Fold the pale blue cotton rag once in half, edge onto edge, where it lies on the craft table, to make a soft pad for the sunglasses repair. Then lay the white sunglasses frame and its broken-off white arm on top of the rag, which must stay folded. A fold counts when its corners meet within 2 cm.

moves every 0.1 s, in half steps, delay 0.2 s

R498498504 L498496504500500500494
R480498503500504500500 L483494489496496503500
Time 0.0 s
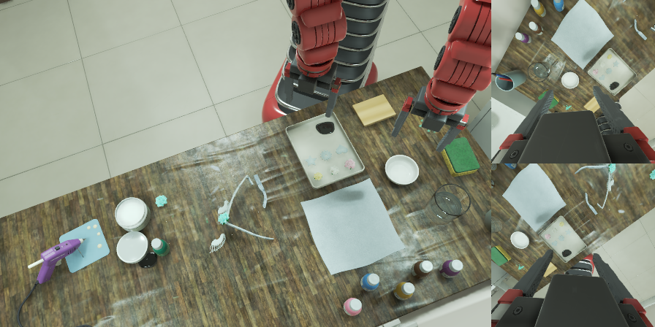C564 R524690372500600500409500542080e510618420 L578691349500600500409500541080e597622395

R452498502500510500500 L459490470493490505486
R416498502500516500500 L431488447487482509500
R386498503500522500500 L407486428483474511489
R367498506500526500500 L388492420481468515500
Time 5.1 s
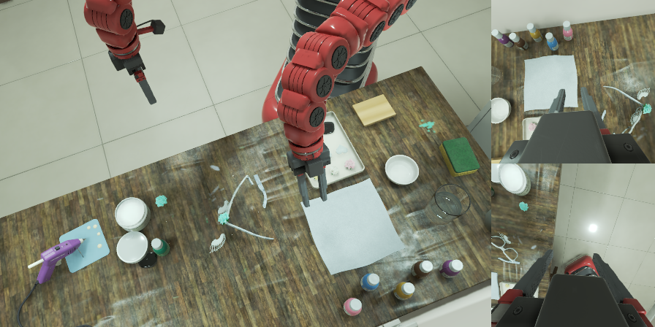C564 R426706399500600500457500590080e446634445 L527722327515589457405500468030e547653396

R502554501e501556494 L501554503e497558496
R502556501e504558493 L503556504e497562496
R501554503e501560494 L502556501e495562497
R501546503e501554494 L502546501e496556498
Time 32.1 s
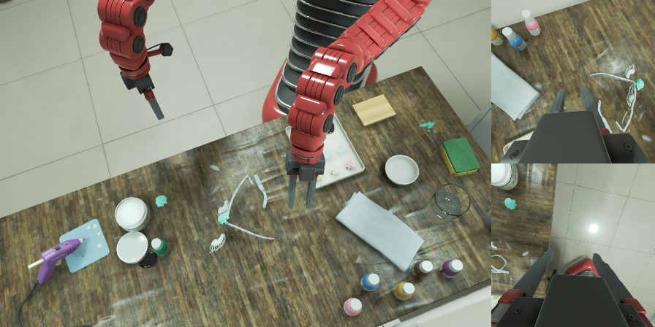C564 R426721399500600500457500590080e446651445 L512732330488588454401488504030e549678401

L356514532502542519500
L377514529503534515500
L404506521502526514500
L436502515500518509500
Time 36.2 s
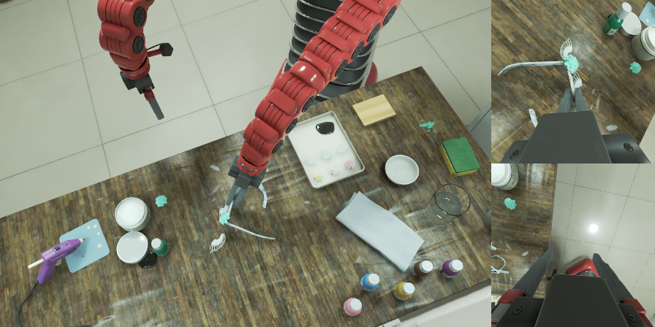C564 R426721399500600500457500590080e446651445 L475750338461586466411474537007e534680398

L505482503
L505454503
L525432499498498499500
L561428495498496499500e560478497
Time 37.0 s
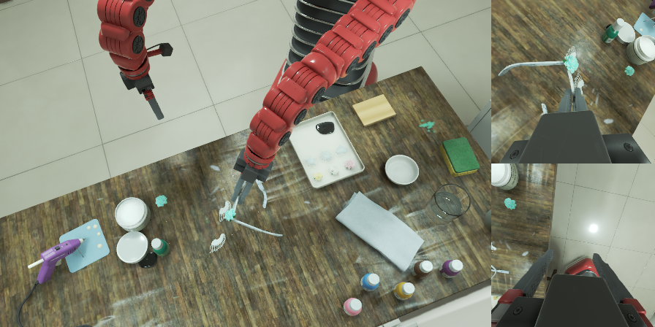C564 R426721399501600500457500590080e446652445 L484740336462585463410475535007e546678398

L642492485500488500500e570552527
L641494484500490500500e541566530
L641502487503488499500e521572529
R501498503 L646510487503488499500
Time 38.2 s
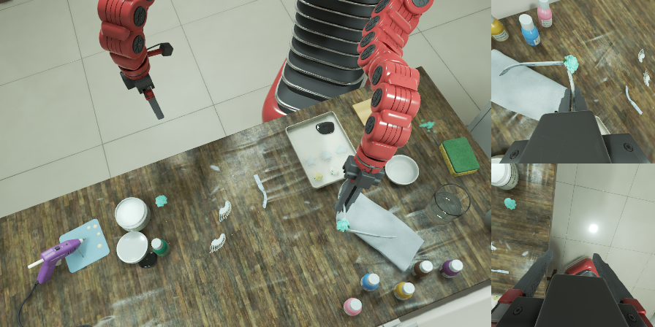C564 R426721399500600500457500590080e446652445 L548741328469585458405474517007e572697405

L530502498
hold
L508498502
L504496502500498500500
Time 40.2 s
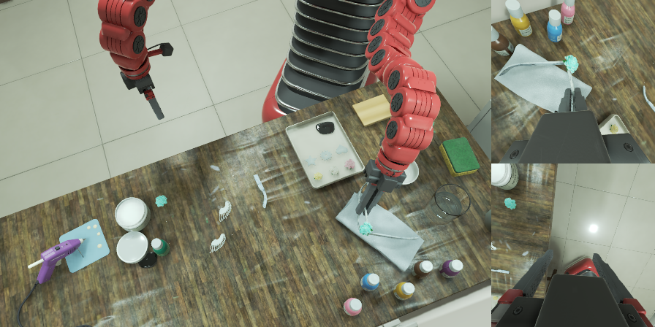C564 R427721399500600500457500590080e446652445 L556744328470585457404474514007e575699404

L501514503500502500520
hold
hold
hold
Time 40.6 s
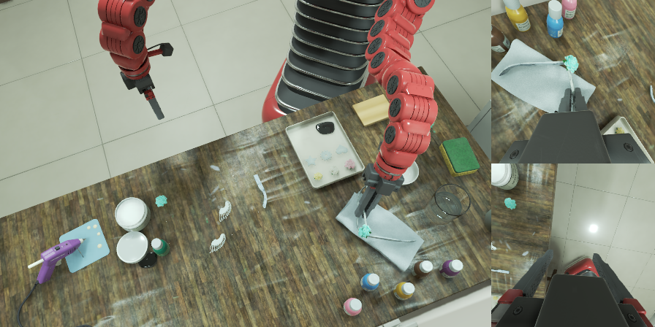C564 R427721399500600500457500590080e446652445 L557748327470585457405474515012e576702405

hold
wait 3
L507478504
L511454505
L510426507498498499500
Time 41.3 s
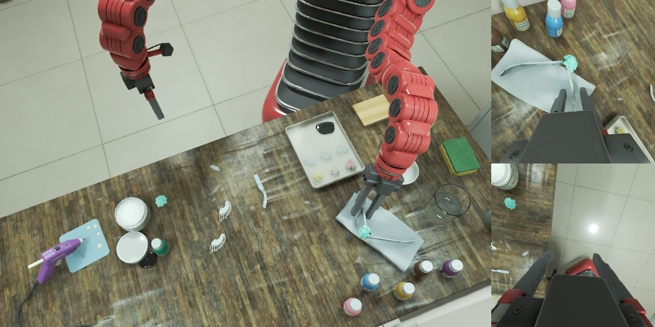C564 R427721399500600500457500590080e446652445 L557748327470585458405474515027e576702405

L500412509498496499500
L465426520500488496500
Re502498496 L425452532503480490500e401466526
L395476538502472487500e373478538
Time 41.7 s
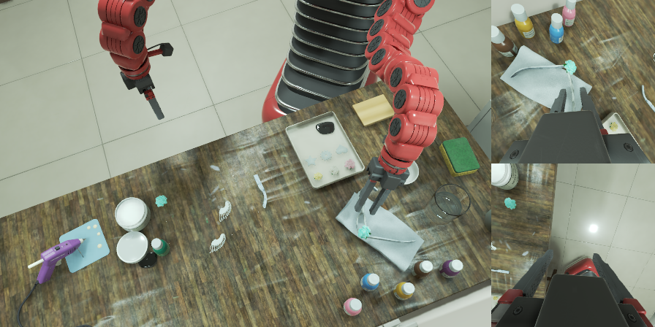C564 R427721399500600500457500590080e446652445 L558738329471585457404475514027e573696405

L382490543503468486503
L376500545501466485500
L375504546501466485500
L375508546501466485500
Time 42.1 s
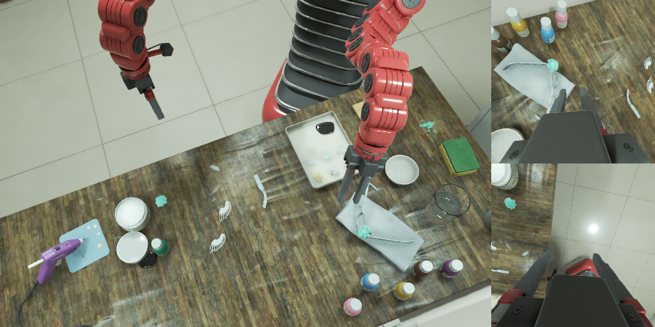C564 R427721399500600500457500590080e446652445 L542734334482587455402480500029e554693412

L378510545501468485500
L377514547501468485500
L377518547501468485500
L380522546501468485500
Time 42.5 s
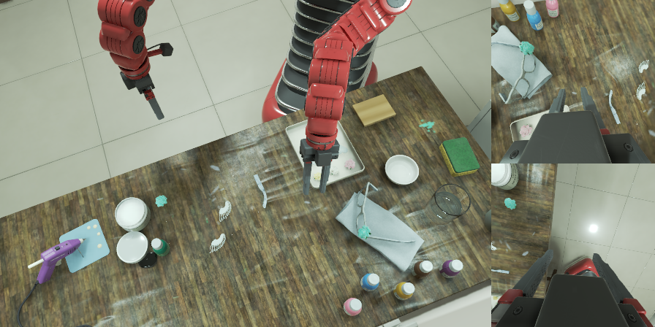C564 R427721399500600500457500590080e446652445 L523736341498589454402489482030e538692417

L384522546500468487500
L406518539501472489500
L427514532502478492500
L454508524502484496500
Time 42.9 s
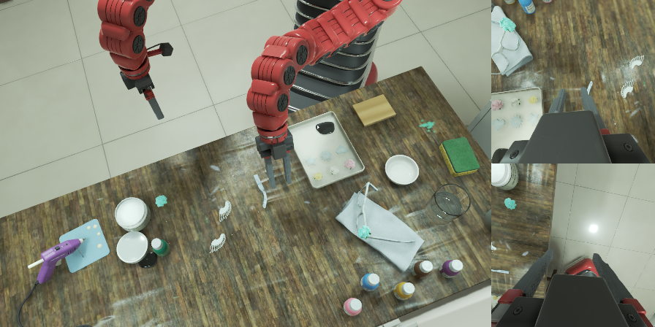C564 R426721399500600500457500590080e446652445 L503739348514588455406497466030e525685416

L474504516
L487498509
L495500506502498501500
hold
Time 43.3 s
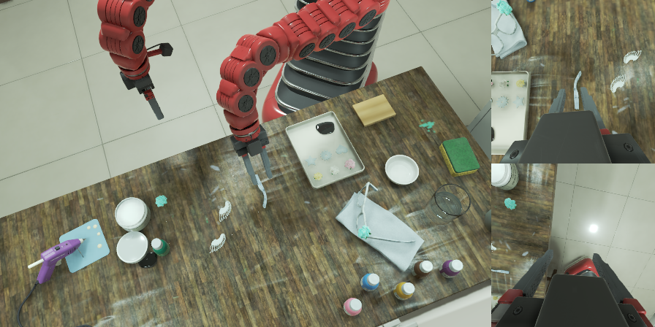C564 R426721399500600500457500590080e446652445 L495741351520588457409500458030e518679414

hold
L502496501
hold
L504500502
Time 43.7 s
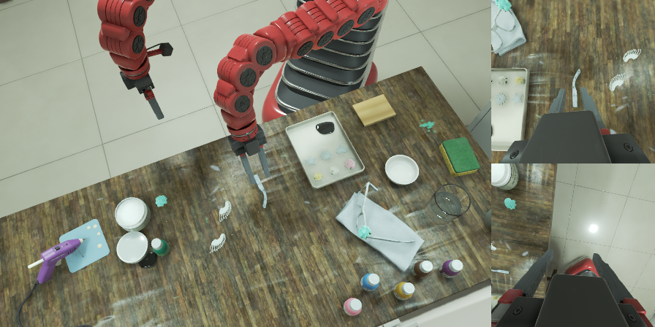C564 R426721399500600500457500590080e446652445 L495741351520588458410500457030e518678414

L504516500
L505536498
L504552497
L504558500500498500500
L504552500
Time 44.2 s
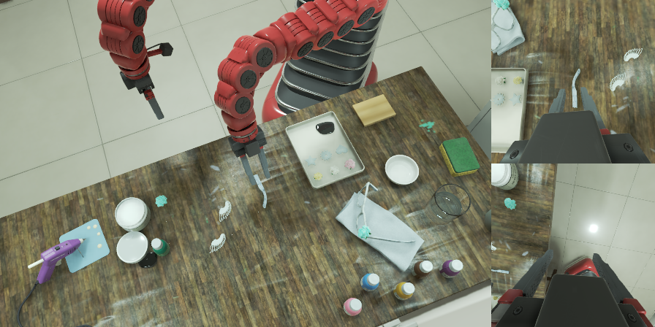C564 R426721399500600500457500590080e446652445 L495744351520588458410500457030e518680414

L502540501499500502496
L504524500
L504512500
L504504497499500502496
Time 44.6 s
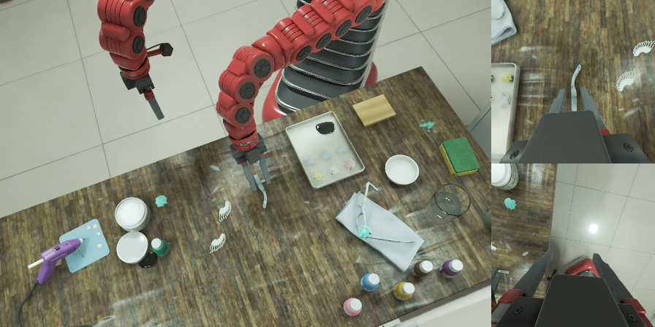C564 R426721399500600500457500590080e446652445 L495753351521588458410501457030e517683413

L504500497
L505498498498500499496
L504498500
L504498500500500500496
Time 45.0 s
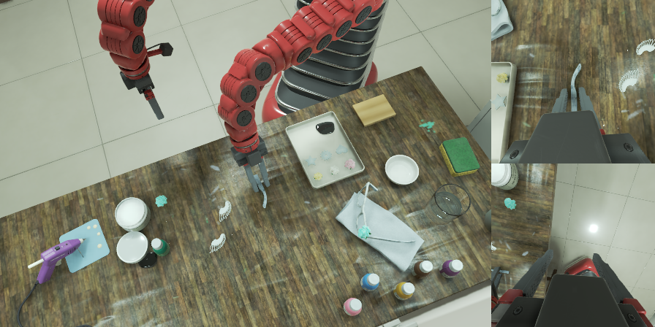C564 R426721399500600500457500590080e446652445 L495754350520588458410500457019e517683413

L504498500500500500500
L504498500500500500496
hold
L504498502500500500497
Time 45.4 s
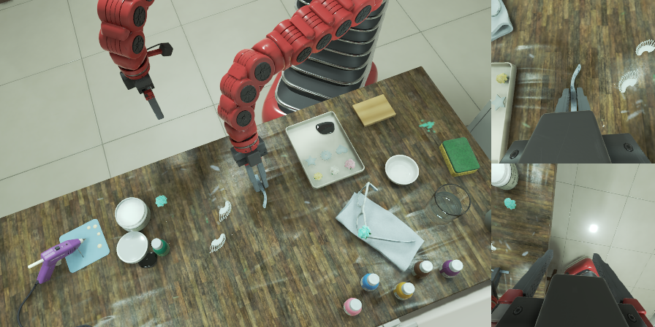C564 R426721399500600500457500590080e446652445 L495754350520588458410500457012e517683413

hold
hold
L504468502
L508438502e511472497
L528410494500496500497
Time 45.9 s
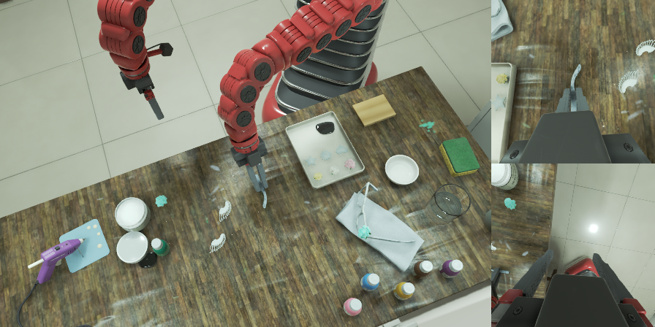C564 R426721399500600500457500590080e446652445 L495754350520588458410500457011e517683413

L556406486500492500500
L590422474500486500500
L617450468500482500500
L634470463501480498500
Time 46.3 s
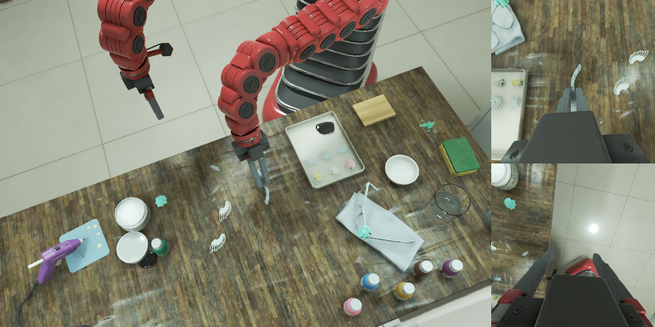C564 R426721399501600500457500590080e446652445 L498743349521588458410500456011e520680413

L642480460501478498500
L642486460501478498500
L643490461501478498500
L643490458498478499500
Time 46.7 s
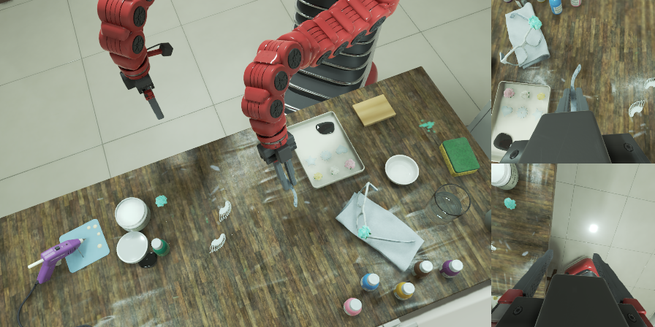C564 R426721399500600500457500590080e446652445 L519736343525588460416500446011e531684409

L643496458498478499500
L643498458498478499500
L642500460500478500500
L642502460501478498500
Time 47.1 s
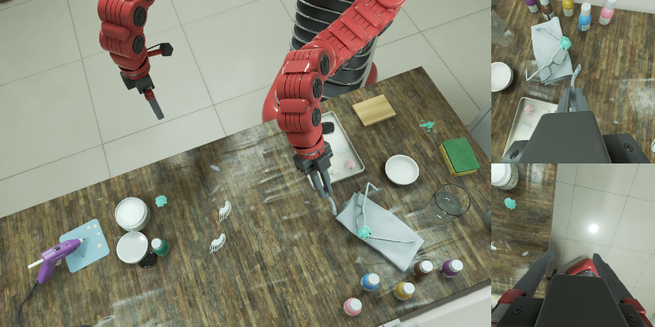C564 R427721399500600500457500590080e446652445 L541736336530588464423500437011e541687404

L636502462501480498500
L616502467500482500500
L589502476500486500500
L559500485
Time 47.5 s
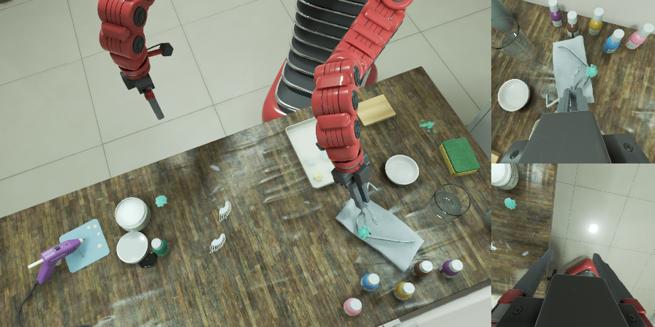C564 R427721399500600500457500590080e446652445 L562736329534588468430500428011e553688397

L538500492498494499500
L520498497
hold
hold
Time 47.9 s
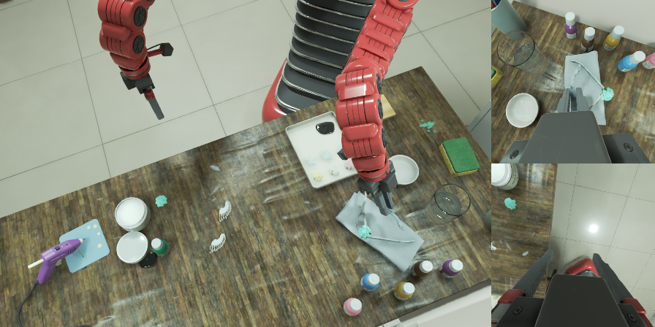C564 R427721399500600500457500590080e446652445 L572737327536588469434500425011e557688395

L502498501
hold
hold
L501520503
L501544503
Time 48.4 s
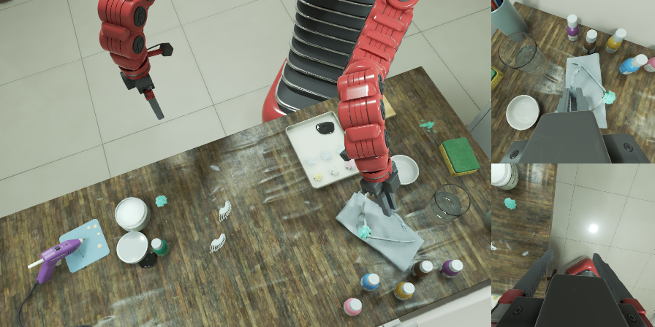C564 R427721399500600500457500590080e446652445 L572737326536588469435500424011e557688395

L501564503
L501570503
L501560503
L500546500
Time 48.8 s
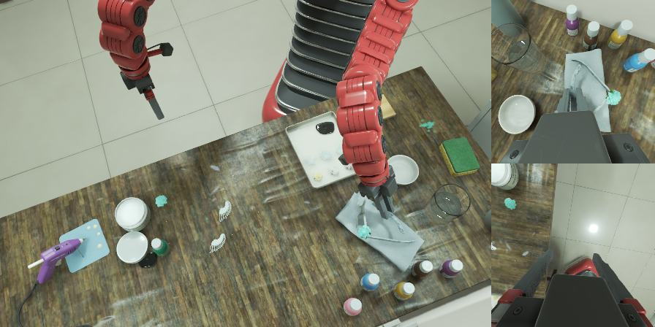C564 R427721399500600500457500590080e446652445 L572745326536588470435501424011e558693395

L500528500
L501514503500502500510
hold
hold
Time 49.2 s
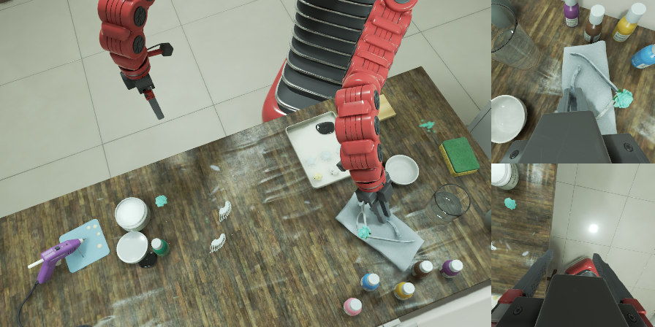C564 R427721399500600500457500590080e446652445 L572751326536588469435500424012e558696396

hold
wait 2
L501474503
L501448503
L501410503e496448491
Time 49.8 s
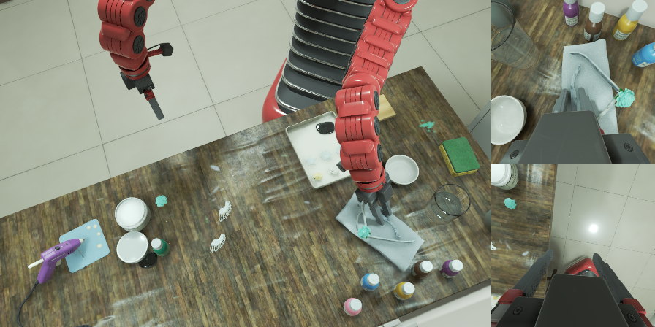C564 R427721399500600500457500590080e446652445 L572751326536588469434500425021e558696396

L501384507498500499511e490438497
L506370523493500492500e470452519
L510370546488498485519
L513386558485498481500
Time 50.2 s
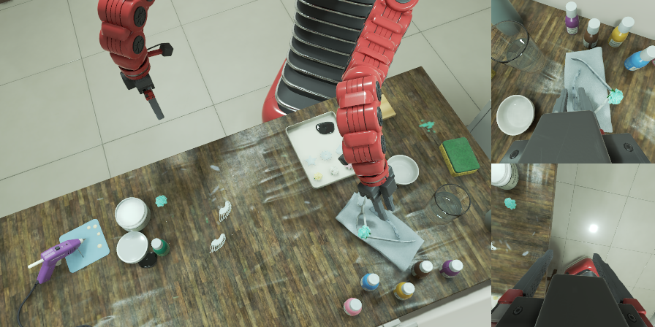C564 R427721399500600500457500590080e446652445 L572738327536588468434500425023e557689397

L512410560485498481500
L510442546489498486500
hold
L505484512
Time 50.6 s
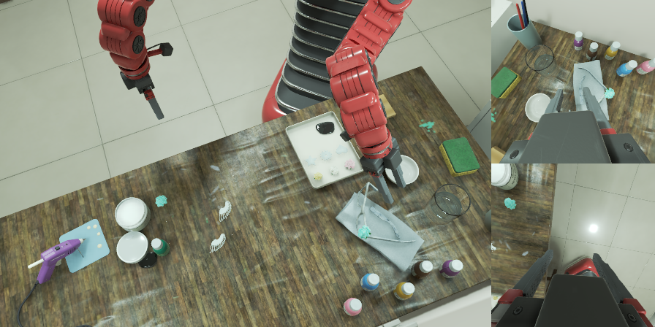C564 R426721399501600500457500590080e446652445 L574722335543582461434499425040e548690405

hold
hold
hold
hold
